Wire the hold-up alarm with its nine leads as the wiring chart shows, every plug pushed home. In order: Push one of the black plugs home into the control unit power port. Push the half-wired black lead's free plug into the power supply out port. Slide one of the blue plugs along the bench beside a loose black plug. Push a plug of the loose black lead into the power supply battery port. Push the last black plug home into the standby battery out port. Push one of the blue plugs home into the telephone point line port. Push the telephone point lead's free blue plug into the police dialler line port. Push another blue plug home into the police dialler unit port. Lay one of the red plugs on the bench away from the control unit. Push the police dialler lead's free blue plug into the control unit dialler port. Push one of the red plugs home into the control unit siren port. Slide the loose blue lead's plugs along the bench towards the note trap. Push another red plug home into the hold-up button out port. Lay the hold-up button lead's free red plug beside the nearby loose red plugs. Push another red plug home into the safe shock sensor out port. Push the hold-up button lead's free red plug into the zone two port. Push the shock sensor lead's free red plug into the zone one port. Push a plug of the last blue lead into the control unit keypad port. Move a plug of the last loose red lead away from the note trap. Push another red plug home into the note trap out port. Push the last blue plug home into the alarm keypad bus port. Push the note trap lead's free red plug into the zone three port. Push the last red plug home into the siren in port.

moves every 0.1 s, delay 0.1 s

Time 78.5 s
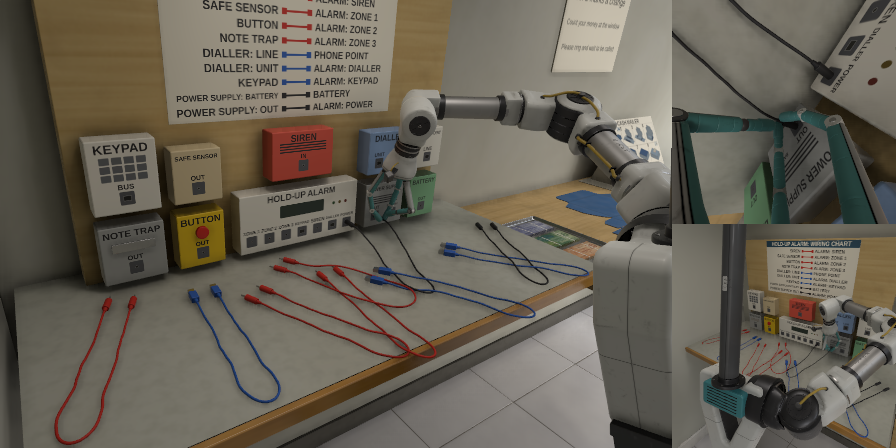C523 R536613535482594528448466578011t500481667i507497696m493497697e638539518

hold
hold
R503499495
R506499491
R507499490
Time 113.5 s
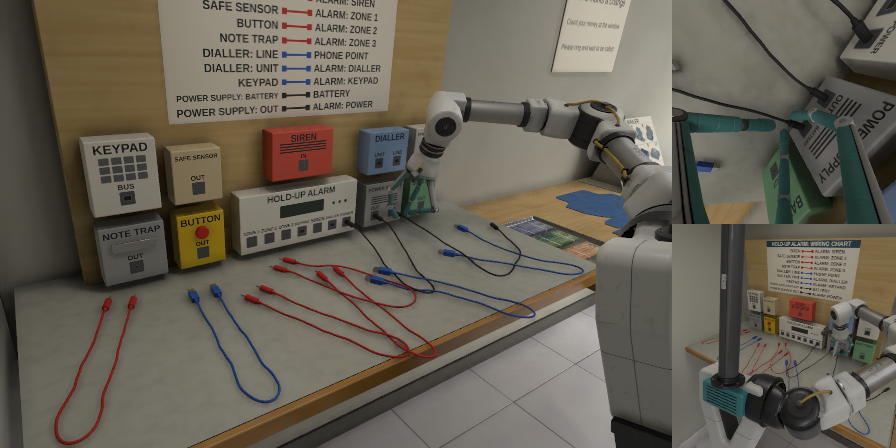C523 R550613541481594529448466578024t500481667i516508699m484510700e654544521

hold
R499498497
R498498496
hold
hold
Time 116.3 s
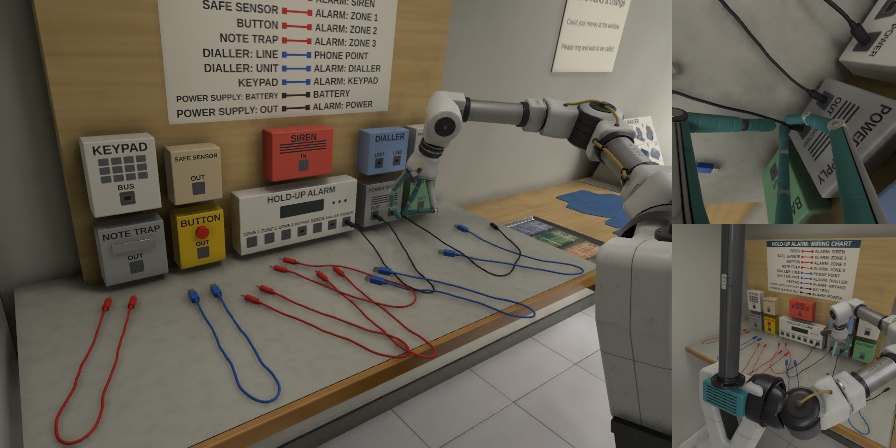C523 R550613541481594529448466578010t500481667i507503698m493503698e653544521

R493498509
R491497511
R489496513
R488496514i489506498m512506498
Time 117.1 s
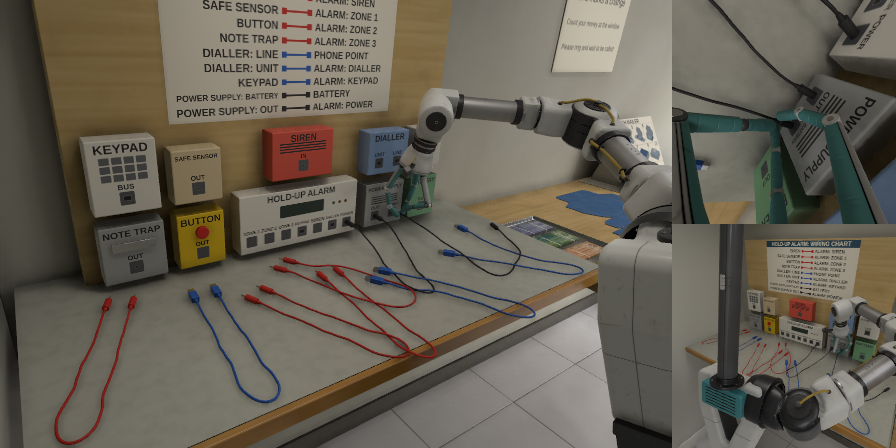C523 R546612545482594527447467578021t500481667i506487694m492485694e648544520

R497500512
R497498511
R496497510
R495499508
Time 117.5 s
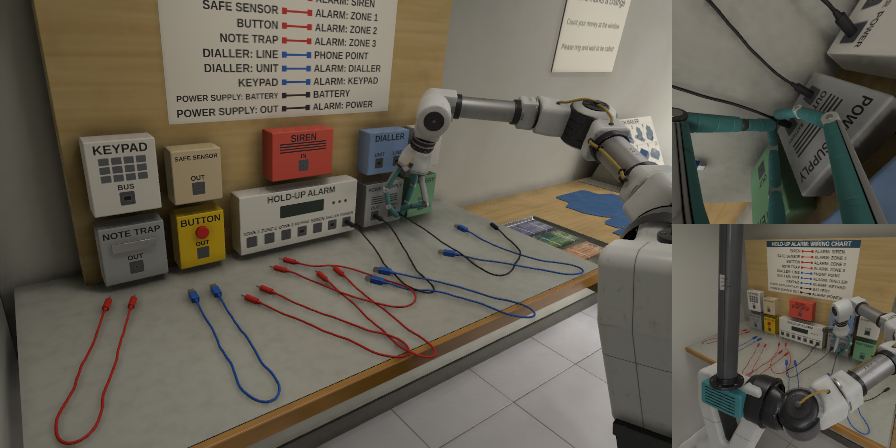C523 R546612546482595527447467578024t500481667i508484693m494482692e648544520

R494500507
R494502507
R495503508
R496502510
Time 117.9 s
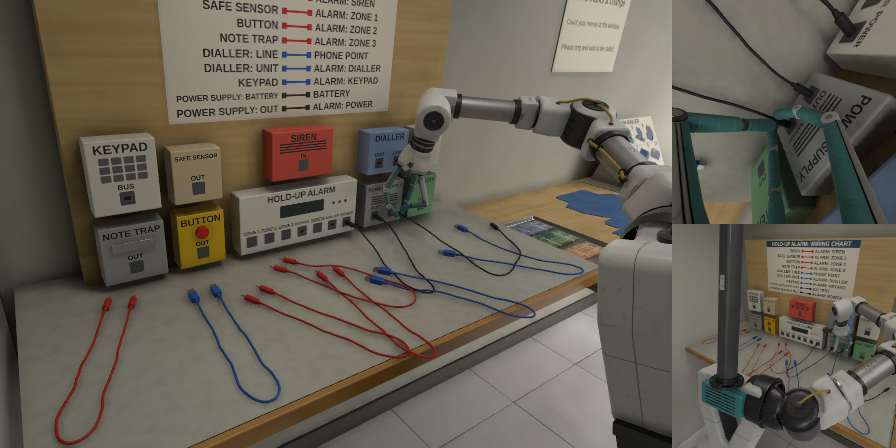C523 R546612545482595527447467578024t500481667i507484693m494482692e648544521

R498500511
R497497511
R496496509
R495498508
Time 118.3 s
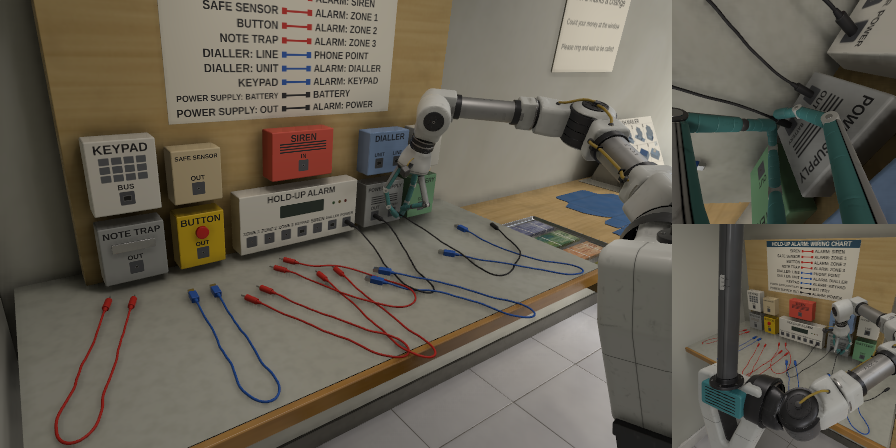C523 R546612546482595527447467578024t500481667i508484693m494482692e648544521

R496500507
R501501499
R507502492
R507502492
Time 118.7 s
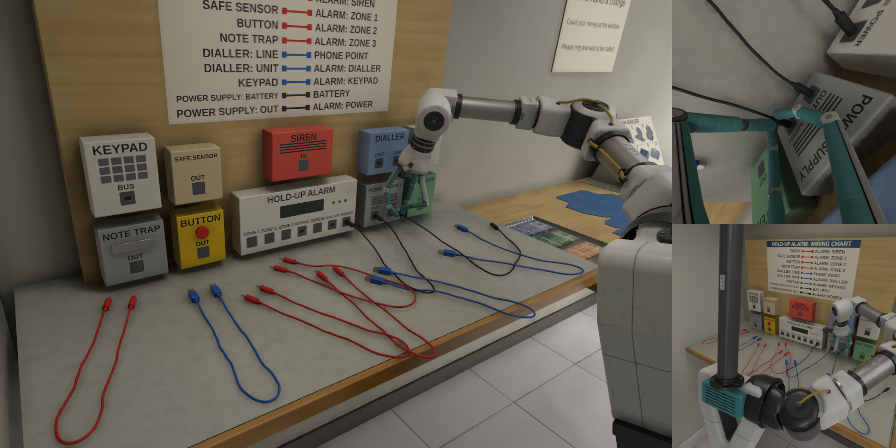C523 R546612545482594528447467578021t500481667i507486694m494485693e649544521

R505501495
Ri487508498m512509498
Ri486505496m513506497
hold
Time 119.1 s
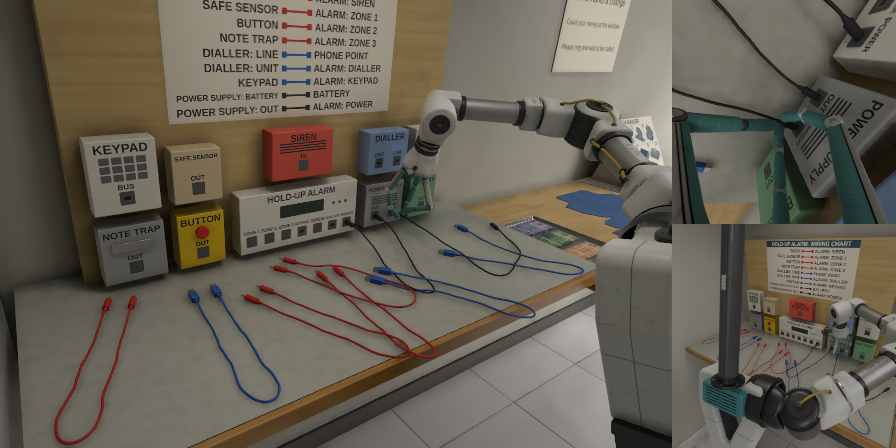C523 R548613543481594528448466578011t500481667i507495696m494494696e651544521

Ri488502496m514504496
R500499500m512503497
R503499499
R502498500
R500497504
R495496509
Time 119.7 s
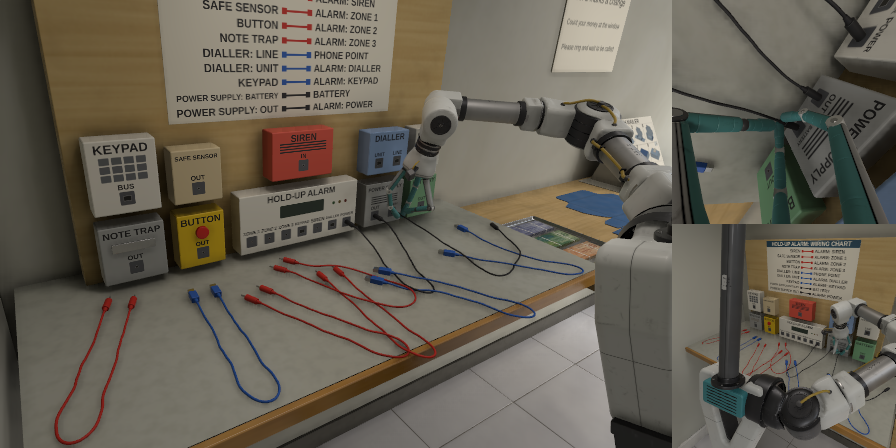C523 R548613543481594528448466578011t500481667i508496696m494495696e651544521

R489497513
R487498515
R488500515
R492500514
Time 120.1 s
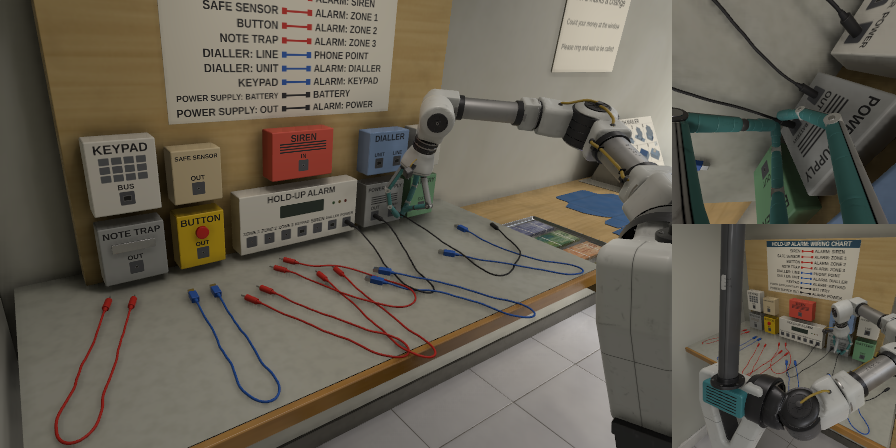C523 R547612545482594528447467578021t500481667i508486693m493485694e649545521

R496499513
R497497512
R497496510
R495496507i492509500
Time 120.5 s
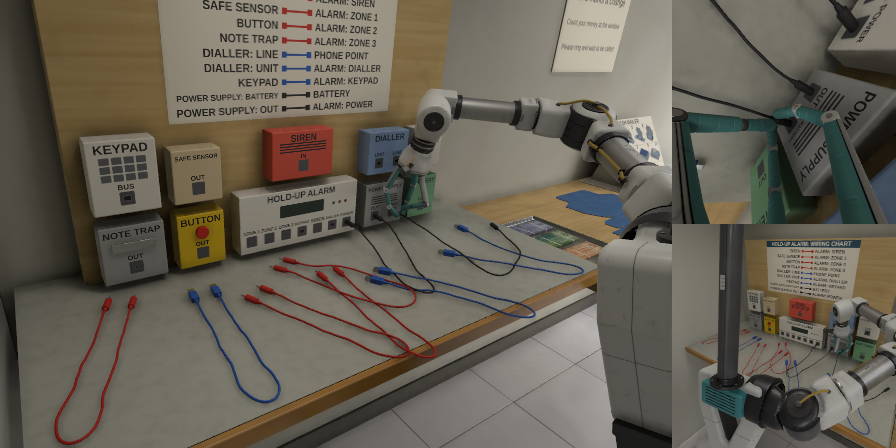C523 R546612547482594527447467578026t500481667i509482692m494482692e648545521

R494498505m507509500
R497500500
R505501491
R509501488
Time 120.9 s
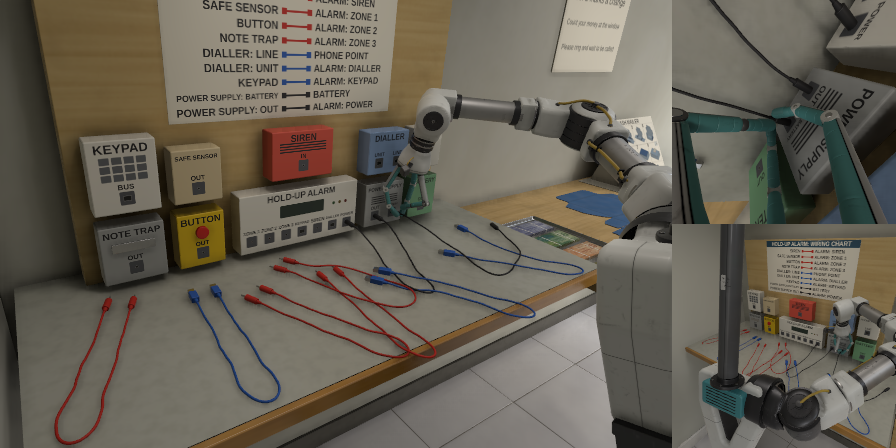C523 R546612547482594528447467578027t500481667i508482692m493481692e649545521

R509500490i492508500
R505499494i490501497m510501497
Ri489498496m510497496
Ri489499496m510498496
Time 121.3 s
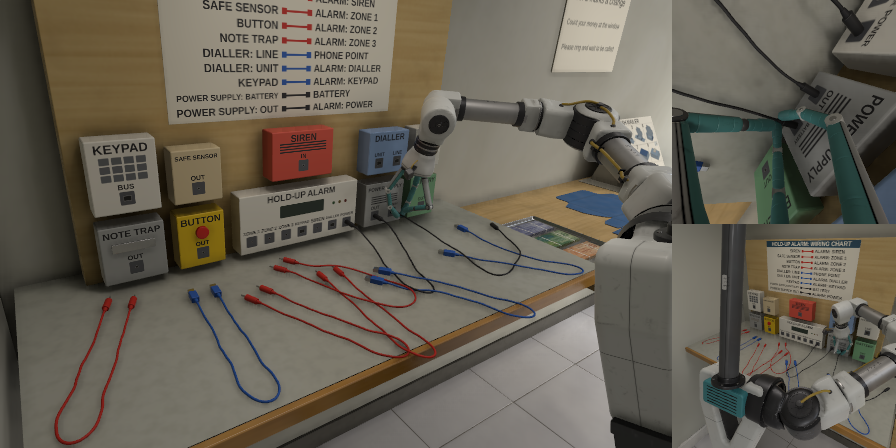C523 R548613545481594529448466578015t500481667i509492695m494491695e651545521

Ri489500497m509500497
R502498497i489501497m509501497
R504498492
R507499488e506499500
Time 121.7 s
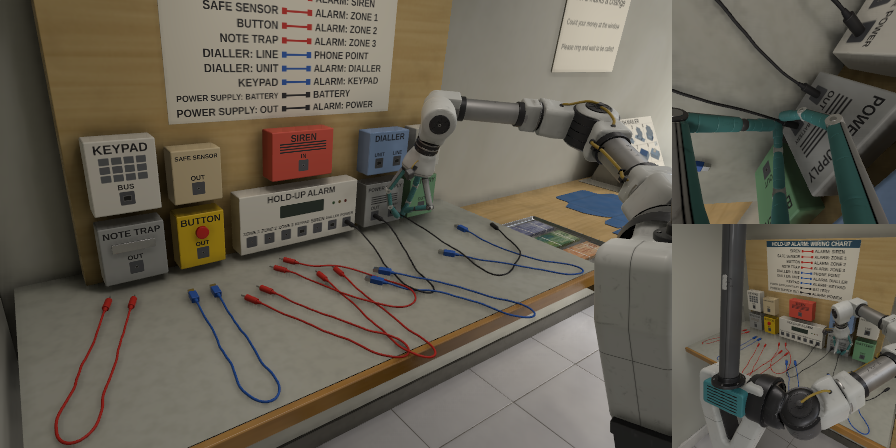C523 R548613544481594529448466578013t500481667i508494696m493494696e651545521

R507499488e506499500
R506498489e505497499
Re502500500
Ri491499497m508498497
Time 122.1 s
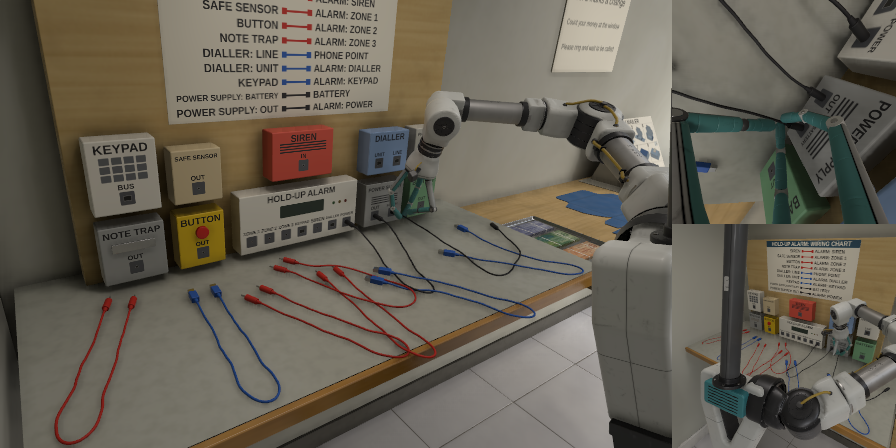C523 R550613542481594529448465578009t500481667i507497696m494497696e653543520

Ri492502498m508500497
Ri492502498m508502498
R501498497i492503498m509503498
Ri491503498m509503498
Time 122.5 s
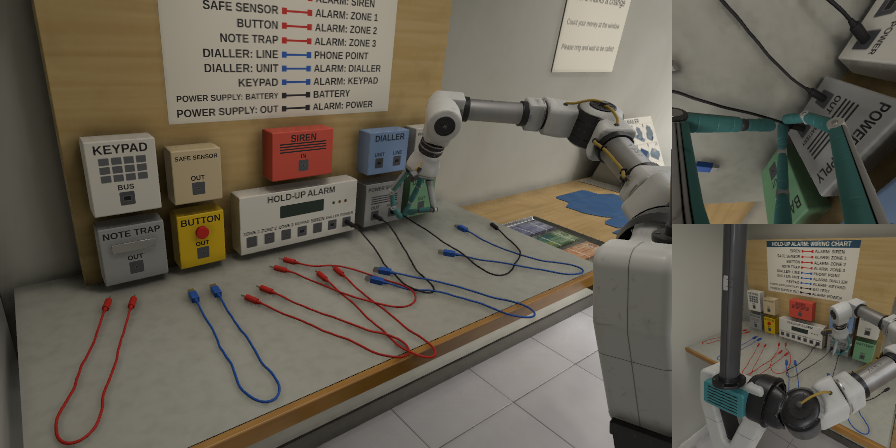C523 R550613541481594529448466578008t500481667i506501697m494501697e653544520

Ri506502499m494502499
Rm493500498
Ri507500498m493499498
Ri508504501m492504501
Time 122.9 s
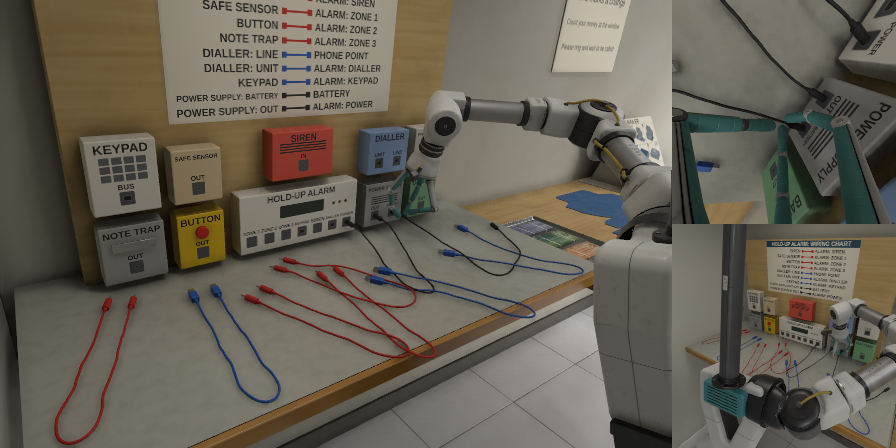C523 R550613541481594529448466578016t500481667i512502696m488502695e653544520

Ri504505503m496506503
Ri501505503m499505503
Ri499503502m501503502
Rm501501501
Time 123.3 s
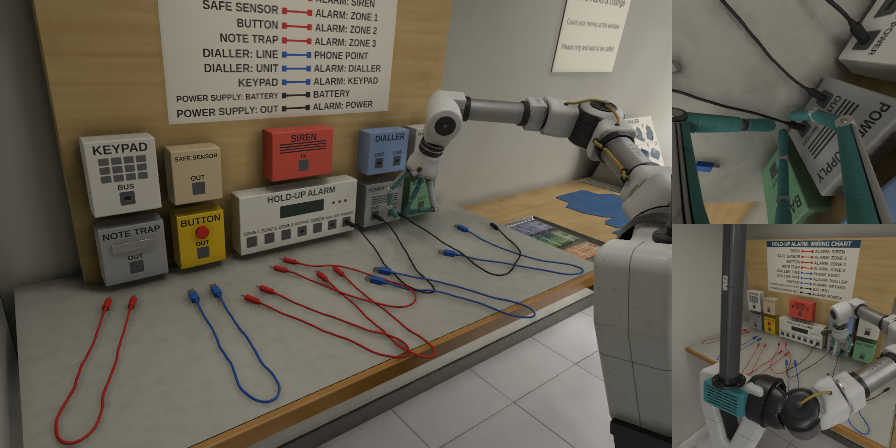C523 R550613541481594529448466578023t500481667i516508699m485509699e653544520

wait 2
R507488497500501500500
R516478496500502500500
R535475499500505500500
R552481503500508500500
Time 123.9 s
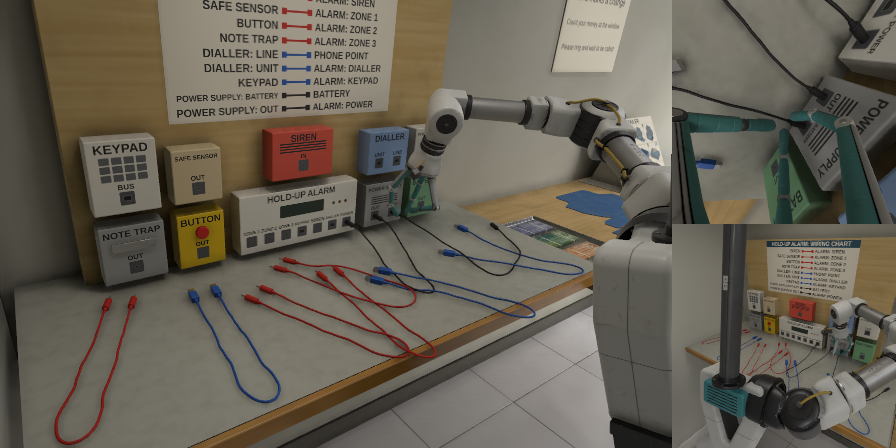C523 R553609541482594529449466579023t500481667i516508699m485509699e657542520

R564489508500510500500
R569495510500511500500e560510493
R571498512500512499500
R571500512500512499500
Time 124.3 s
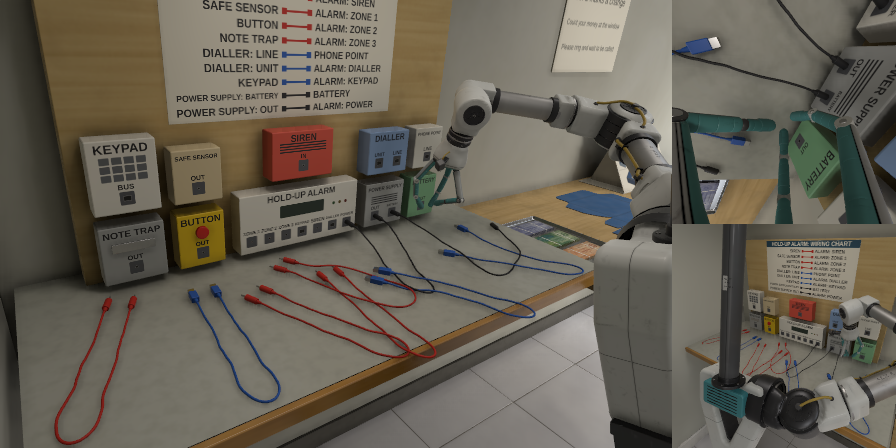C523 R573606543484594531458465584023t500481667i516508699m485509699e676545517

R571501513500512499500
R570501512500512499500
R568500512500512499500
R565499511500512499500
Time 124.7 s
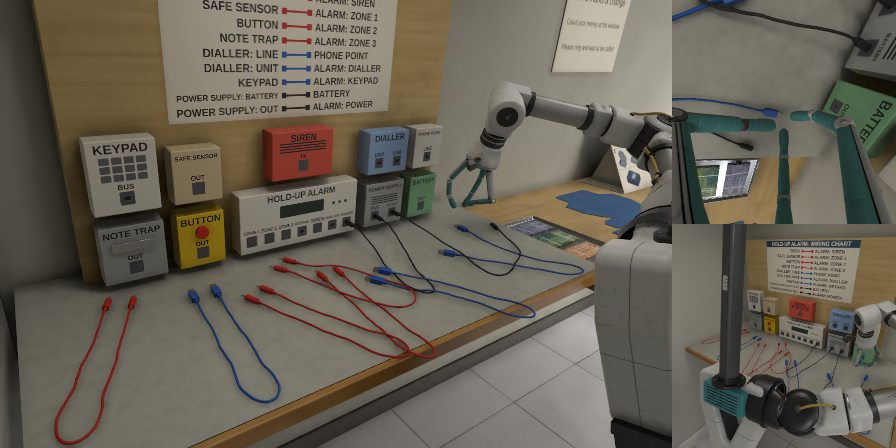C523 R596607547489594533469465589023t500481667i516508699m485509699e694553512

R558499510500512499500
R550499508500511499500
R539498506500509499500
R530498505
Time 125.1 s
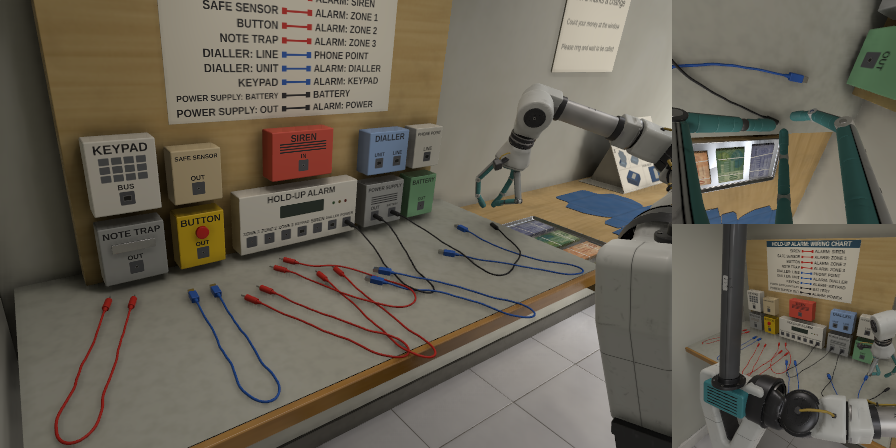C523 R615607550493594534480466592023t500481667i516508699m485509699e706560507

R519498503500503500500
hold
hold
hold
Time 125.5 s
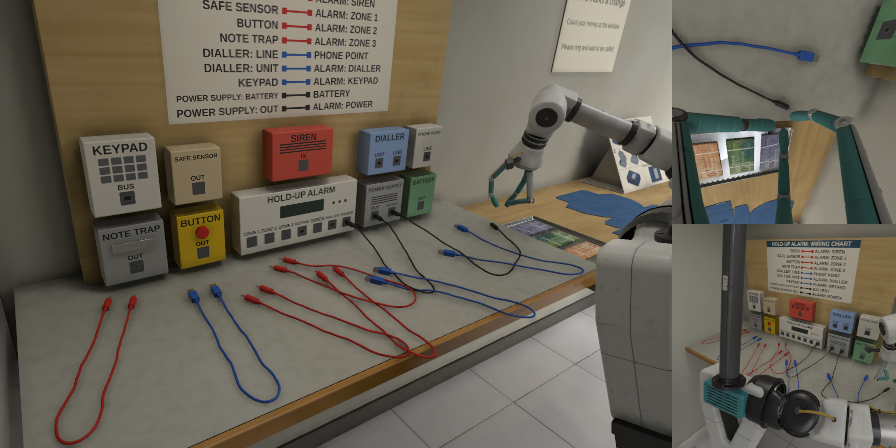C523 R622607551494594534484466593023t500481667i516508699m485509699e709562505

hold
R497512499
R495525500
R494536501
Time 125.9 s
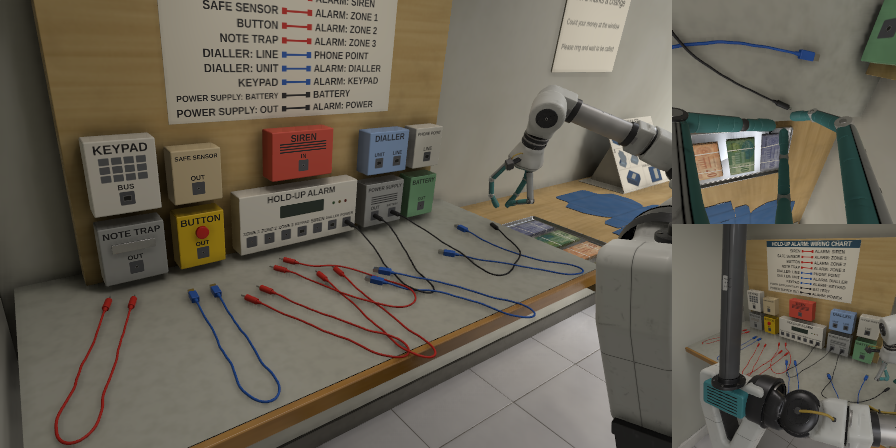C523 R621610551494594534484466593023t500481667i516508699m485509699e709563505

R495537501500499500500
R497532500
R498524499
R499514499
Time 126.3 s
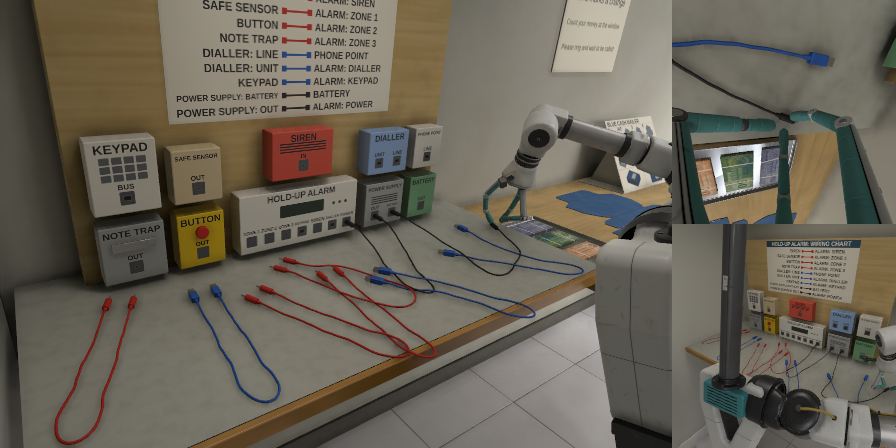C523 R620621552494594533483466593023t500481667i516508699m485509699e709565505

hold
hold
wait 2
Ri495498501m505497501
hold
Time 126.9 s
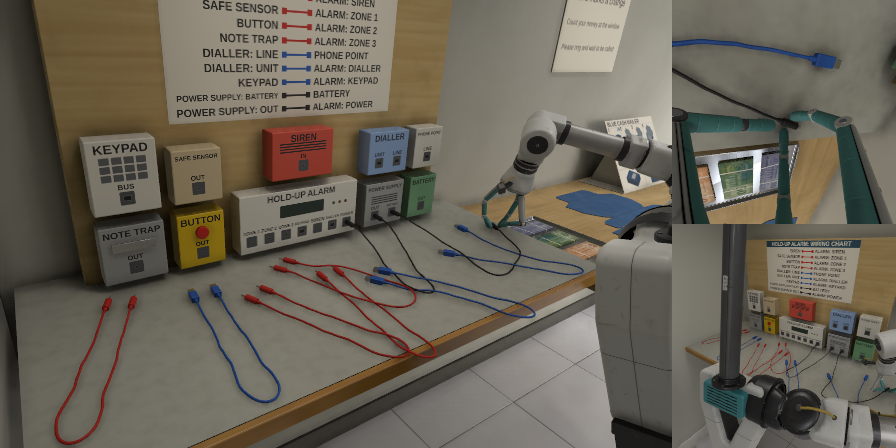C523 R620623552494594533483466593023t500481667i515508699m485508699e710566505

Ri494497500m506497500
Ri495497500m506497499
Ri493496499m508496499
Ri492496499m508496499
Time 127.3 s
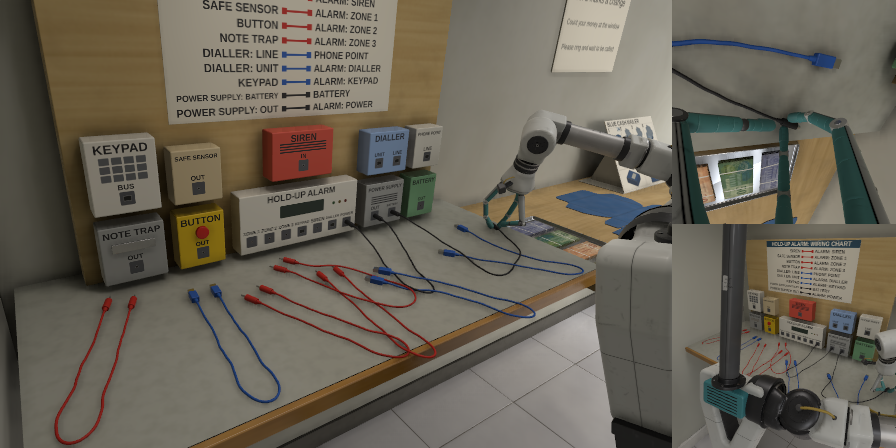C523 R620623552494594533483466593016t500481667i511506700m489506700e710566505

Ri491496498m509496498
Ri489496497m511496496
Ri488497496m512496496
Ri487498496m512497496
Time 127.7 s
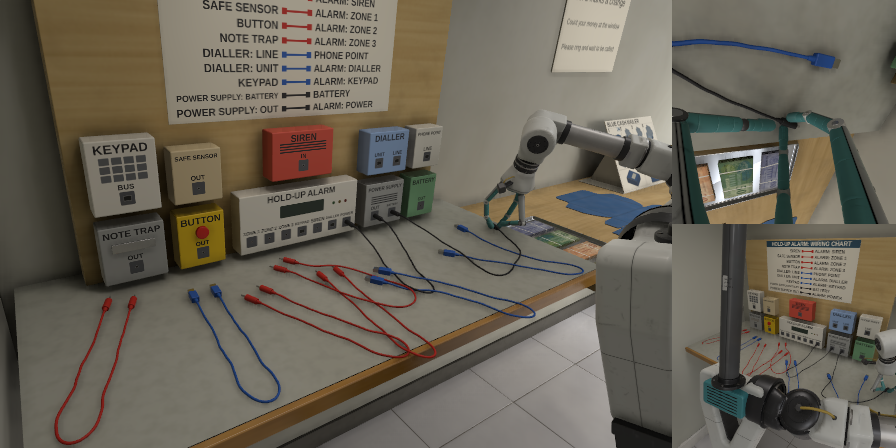C523 R620622552494594534483466593015t500481667i510505701m490505701e710566505

Rm513498496
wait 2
R500490499
R500481499e499494501
R500480499e499494501
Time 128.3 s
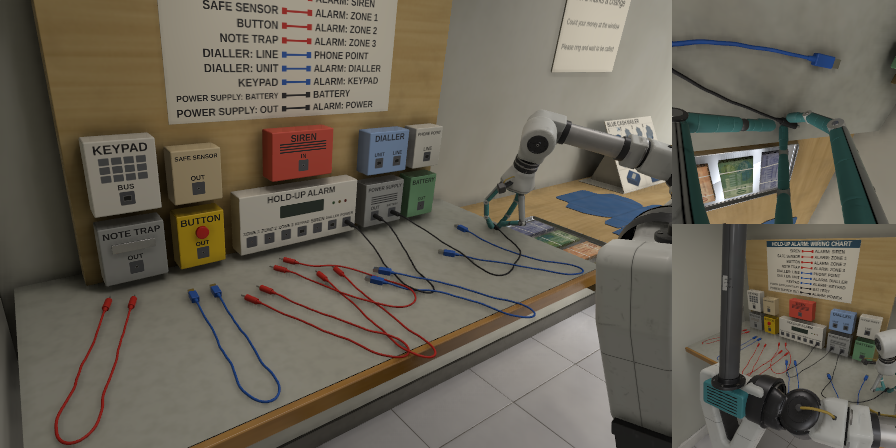C523 R620622552494594533483466593015t500481667i510505701m490505701e709565505

R500486498e499495501
Re500499501
hold
hold
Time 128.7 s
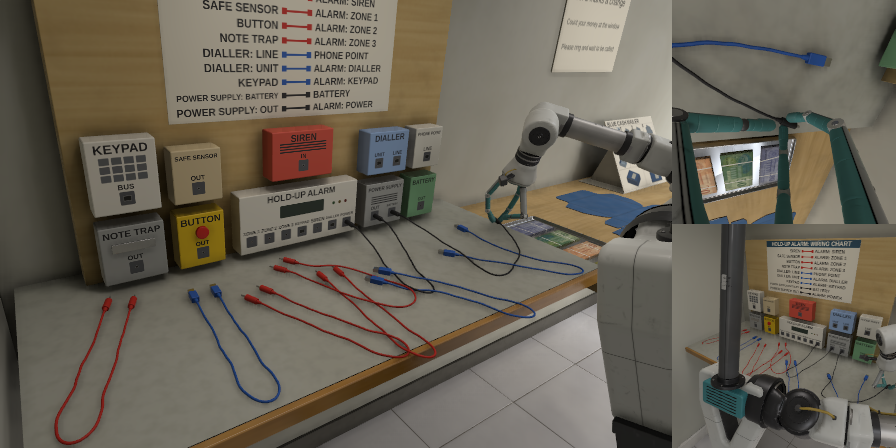C523 R620618552494594533483466593015t500481667i510505701m490505701e709564505

hold
R499485499
R496473499
R483465498501496500500
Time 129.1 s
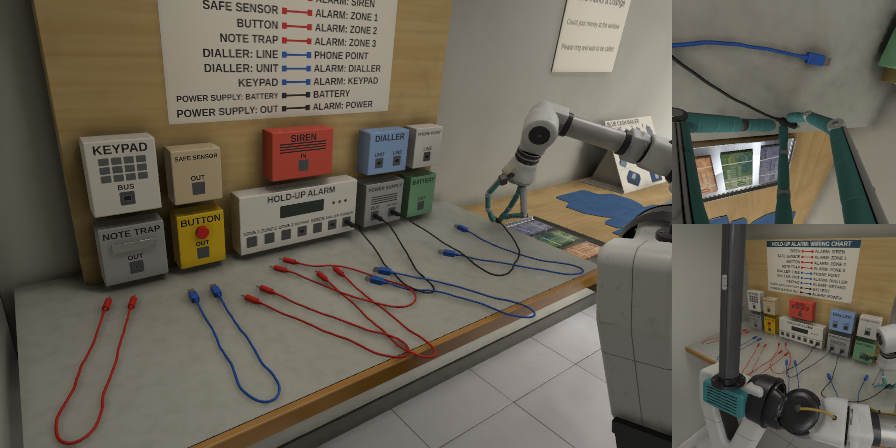C523 R619614553494594533483466593015t500481667i510505701m490505701e709563505

R467467497500491499500e475477512
R452478496500487499500e467474516
R443488496500486500500e461474517
R439495495500486500500e460479517
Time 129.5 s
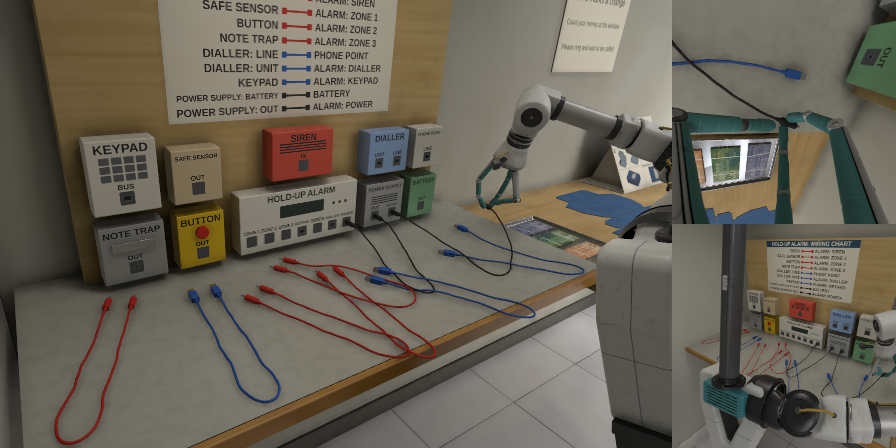C523 R607607552491594532473466590015t500481667i510505701m490505701e699555510

R438498494501485501500e456482516
R437499493501485501500e454484515
R439502493500485500500e456486513
R447505497500485500500
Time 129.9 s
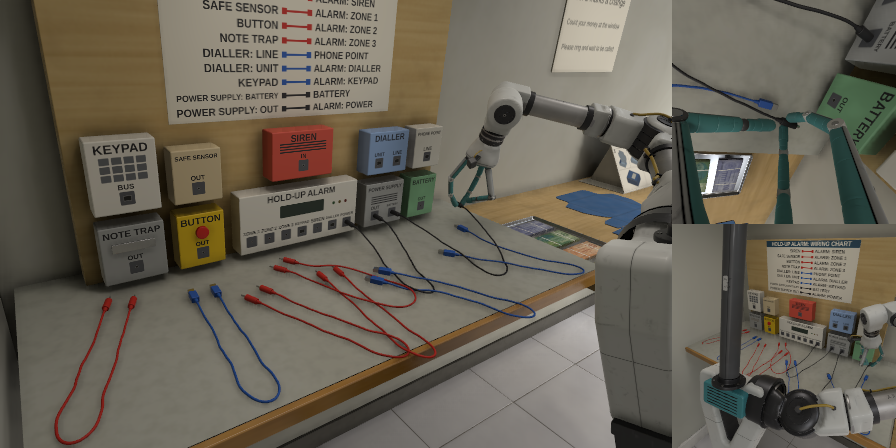C523 R586607551486594531458466584015t500481667i510505701m490505701e684548516

R458509501500486501500
R473514505500490501500
R484516507
R492512505
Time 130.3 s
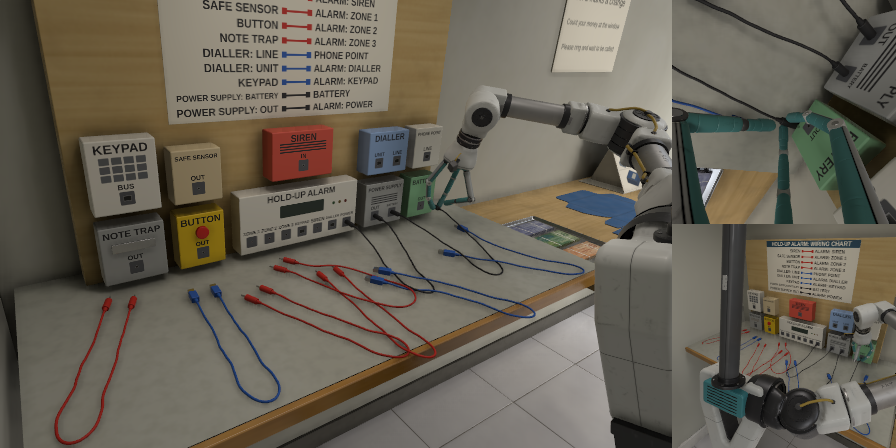C523 R575611553482594528448467579015t500481667i510505701m490505701e676548518

R497506502501499501500
hold
hold
hold
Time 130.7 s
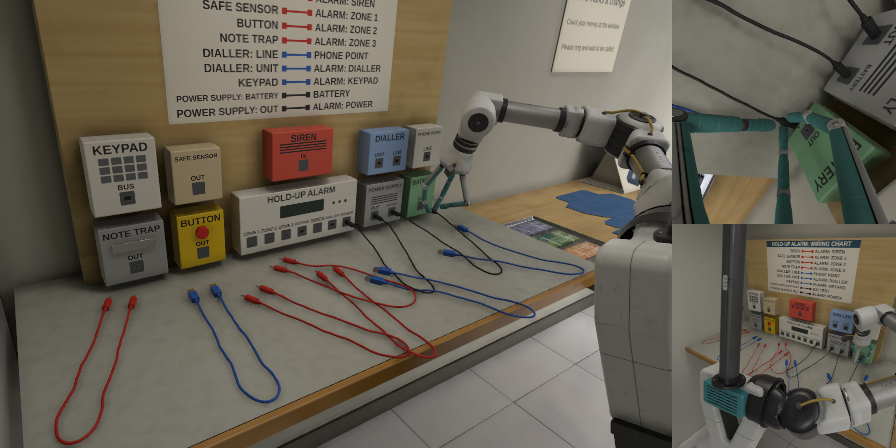C523 R574613554481594529448466578015t500481667i510505701m490505701e676549519

hold
R496498504499500499500
R493498510498500498500
R492498511
R493499509498500499500
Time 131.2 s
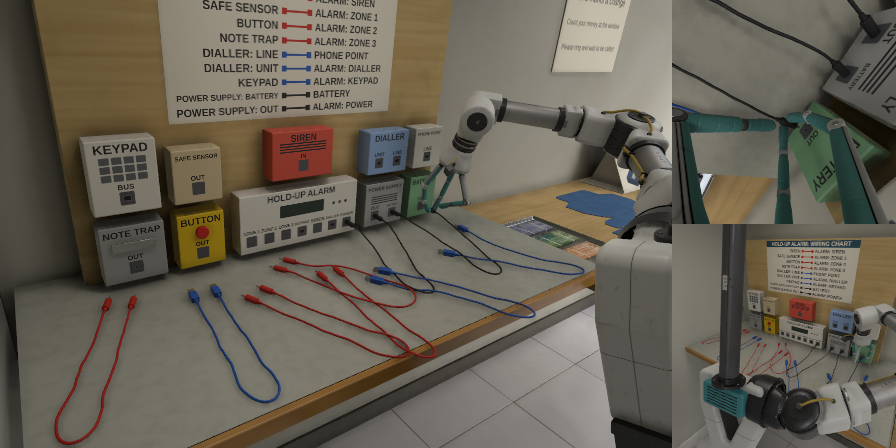C523 R573613556482595527447467579015t500481667i510505701m490505701e673549519

R496498505
R497497504500500500500
R497498504
R496497504
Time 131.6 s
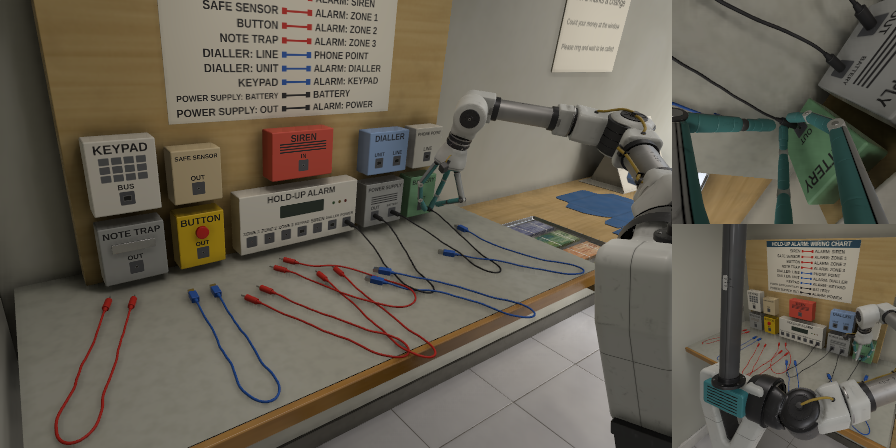C523 R571613558483595526447469579015t500481667i510505701m490505701e671549520

R496497504
R496498504
R497499504
R497499504
